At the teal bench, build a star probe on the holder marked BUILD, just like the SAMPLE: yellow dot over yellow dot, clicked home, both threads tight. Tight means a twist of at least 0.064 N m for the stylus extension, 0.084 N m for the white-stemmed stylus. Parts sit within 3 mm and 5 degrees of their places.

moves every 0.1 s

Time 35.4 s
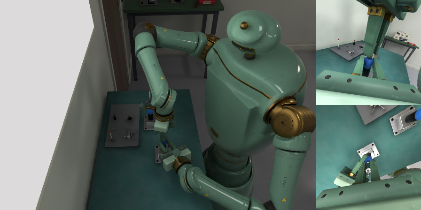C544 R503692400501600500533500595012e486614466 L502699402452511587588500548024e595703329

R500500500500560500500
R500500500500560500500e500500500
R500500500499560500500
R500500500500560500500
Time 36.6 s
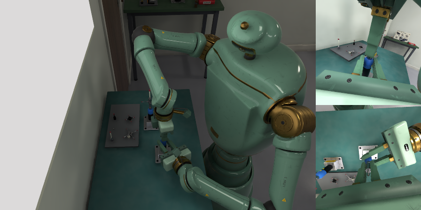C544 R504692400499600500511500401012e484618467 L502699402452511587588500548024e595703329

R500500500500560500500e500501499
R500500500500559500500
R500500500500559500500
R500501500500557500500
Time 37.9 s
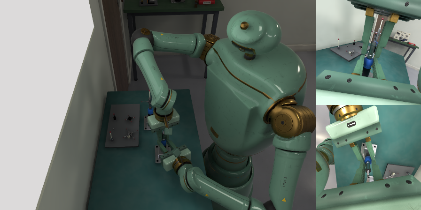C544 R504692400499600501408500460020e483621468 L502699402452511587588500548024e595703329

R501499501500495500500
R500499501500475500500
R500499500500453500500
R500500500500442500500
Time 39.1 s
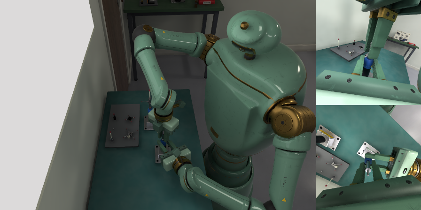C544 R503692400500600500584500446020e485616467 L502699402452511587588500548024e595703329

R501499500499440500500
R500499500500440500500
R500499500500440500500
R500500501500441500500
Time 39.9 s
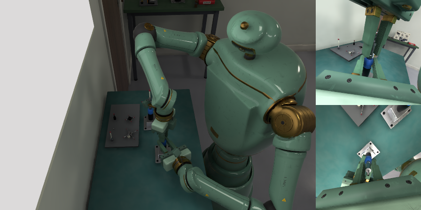C544 R503692400501600500534500594020e486614467 L502699402452511587588500548024e595703329

R500499500500440500500
R500499500500440500500
R500499500500441500500
R500499500500443500500
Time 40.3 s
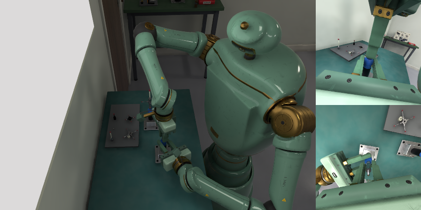C544 R503692400501600500448500585020e486613466 L502699402452511587588500548024e595703329

R500500500500449500490
R500500500500469500500
R500500500500489500497
hold
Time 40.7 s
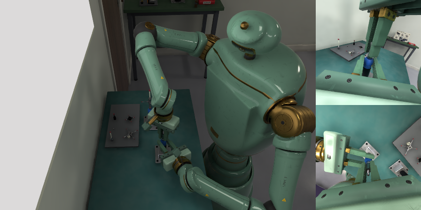C544 R504692400501600501414500551012e486613466 L502699402452511587588500548024e595703329

R500500500500504500500
R500500501500525500500
R500500501500548500500e501498500
R500500500500558500500
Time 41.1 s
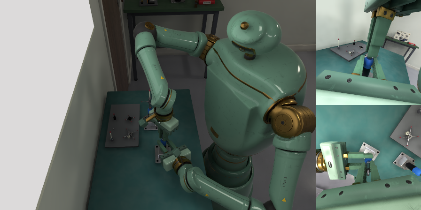C544 R503692400501600500438500578012e486613467 L502699402452511587588500548024e595703329

R500500500500560500500
R500500500500560500500
R500500500500560500500
R500500500500560500500
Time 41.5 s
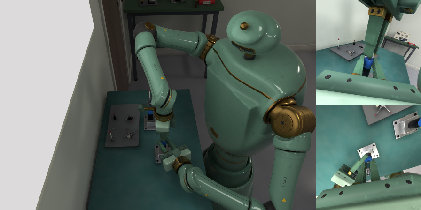C544 R503692400501600500522500598012e486613467 L502699402452511587588500548024e595703329

R501501500500560500500
R501501500500560500500
R500500500500560500500
R500501500500560500500
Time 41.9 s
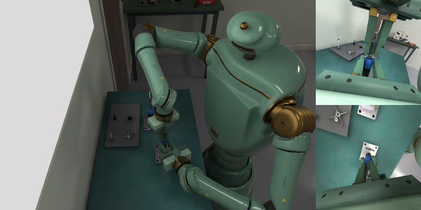C544 R503692400500600499590500544012e486614467 L502699402452510587588500548024e595703329

R500501500499560500500
R501501500500560500500
R501501500500560500500
R500501500500560500500e500501499
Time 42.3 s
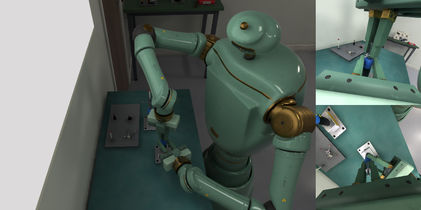C544 R503692400499600499590500457012e485616467 L502699402452510587588500548024e595703329

R500500500500560500500
R500500500500559500500
R501500500500559500500
R500501500500560500500
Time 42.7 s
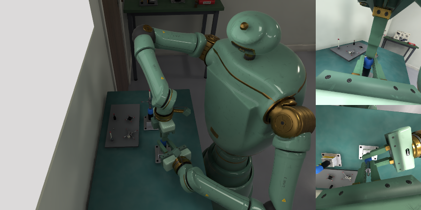C544 R504692400499600500534500406012e485617467 L502699402452511587588500548024e595703329

R500501500500560500500
R500501500500560500500
R500501500500560500500
R500501500500557500500
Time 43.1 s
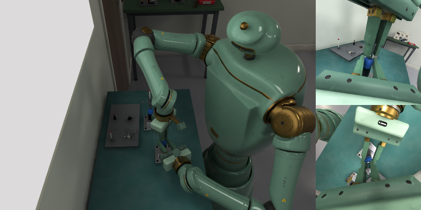C544 R504692400499600501438500421012e484619467 L502699402452511587588500548024e595703329

R500501500500551500500
R500501500500531499500
R500501500500511499500
hold
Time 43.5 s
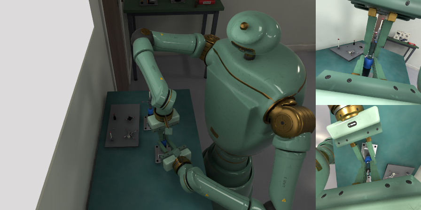C544 R504692400500600501408500460012e483621468 L502699402452511587588500548024e595703329

hold
R499501500500499500508
hold
hold
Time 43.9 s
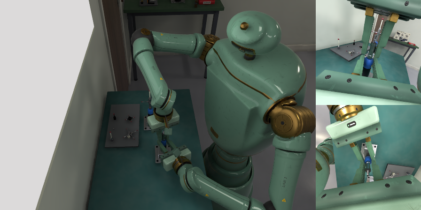C544 R504693400500600501408500460020e483621468 L502699402452511587588500548024e595703329

hold
R501499500500496500500
R501499500500475500500
R501500501500453500500
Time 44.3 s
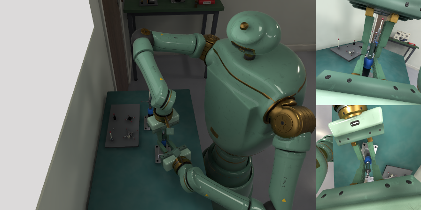C544 R504692400500600501416500446020e483621467 L502699402452511587588500548024e595703329

R500500501500442501500
R500500500500440500500
R501500499500440500500
R500500500500440500500
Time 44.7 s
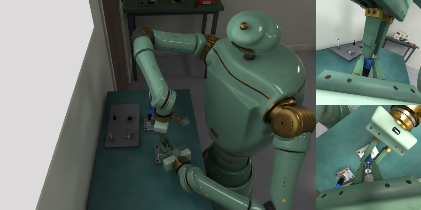C544 R504693400499600500488500401020e484619467 L502699402452511587588500548024e595703329

R500499500500440500500
R500499500500440500500
R500500500500440500500
R500500501500440500500
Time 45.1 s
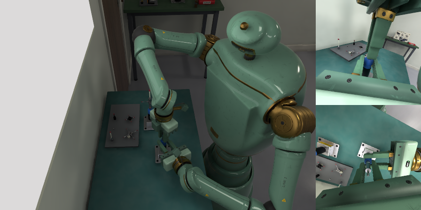C544 R503693400499600500570500429020e485617467 L502699402452511587588500548024e595703329

R500499500500440500500
R500499500499441500500e502494501
R500500500500441500500
R500500501500440500500
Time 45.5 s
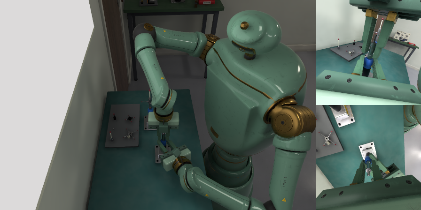C544 R503693400500600499599501510020e486615467 L502699402452511587588500548024e595703329

R501500500500440500500
R501499500500440500500
R500499500500440500500
R500499500500440500500
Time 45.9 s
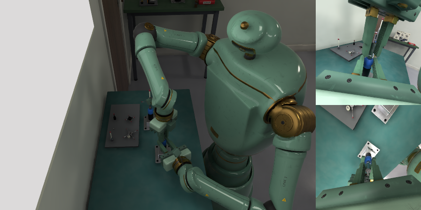C544 R503693400501600499563500578020e486614467 L502699402452511587588500548024e595703329

R500500500500440500500
R501500500500440500500
R501500500501441500500
R500500501501441500500
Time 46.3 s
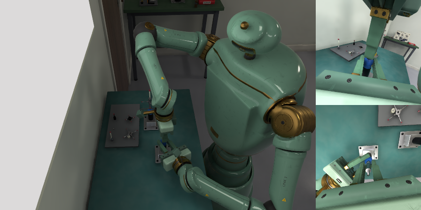C544 R503693400501600500468500595020e486613466 L502699402452511587588500548024e595703329

R500499501500443500500
R500499500500449500490
R500500500500469500500
R500500500500489500497
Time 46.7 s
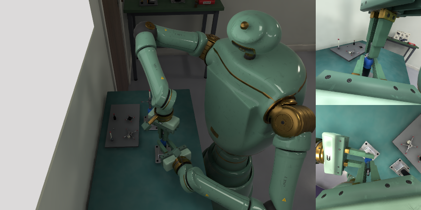C544 R504692400501600501415500552013e487613466 L502699402452510587588500548024e595703329

hold
R500500500500504500500
R500500500500525500500
R500500500500548500500
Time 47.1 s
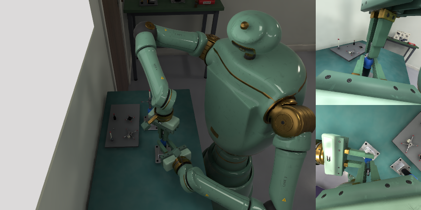C544 R504692400501600501423500563012e487613466 L502699402452511587588500548024e595703329

R500500500500558500500
R500500500500560500500
R500500500500560500500e500500500
R500500500500560500500
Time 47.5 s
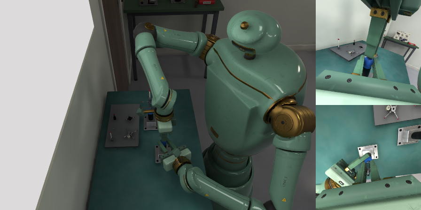C544 R503692400501600500500500600012e486614466 L502699402452511587588500548024e595703329

R500500501500560500500
R499500501500560500500
R499501500500560500500
R500501500500560500500
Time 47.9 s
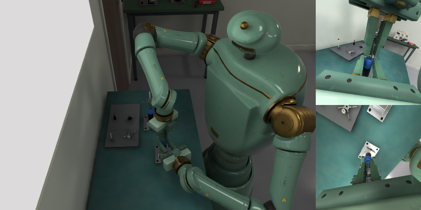C544 R503692400501600499578500563012e486614466 L502699402452511587588500548024e595703329

R500501500500560500500
R500501501500560500500e499502501
R500501501500560500500
R500501501500560500500
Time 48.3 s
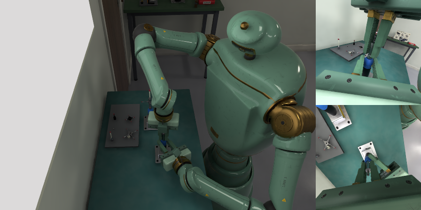C544 R503692400500600499598500478012e485615467 L502699402452511587588500548024e595703329

R500501501500560500500
R500501500500560500500
R500501500500560500500
R501501500500559500500e500501499
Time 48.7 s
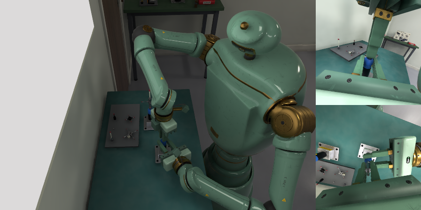C544 R504693400499600499553500415012e485617467 L502699402452511587588500548024e595703329

R501501500500559500500
R501502500501560500500
R501502500501560500500
R501502500500559500500
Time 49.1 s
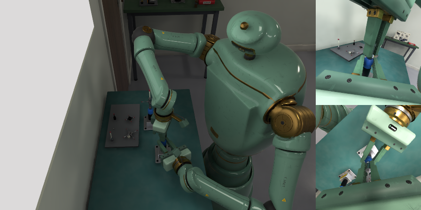C544 R504693400499600501457500410012e484618467 L502699402452510587588500548024e595703329

R501502500500557500500
R501501500500551500500
R501501500500531500500
R501501500500511500500
